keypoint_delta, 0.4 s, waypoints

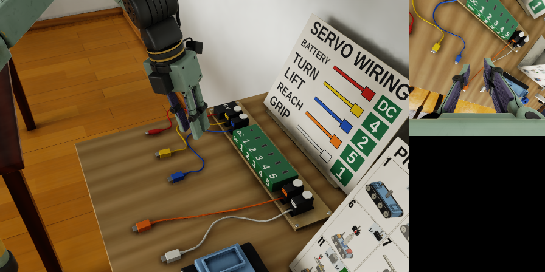R -27 510 618, 25 97 -7, 81 -25 -54, 28. Base. Camera 678, 0 66 75, 100 0 0

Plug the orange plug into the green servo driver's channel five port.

R480547426435496491418512468 B500500500
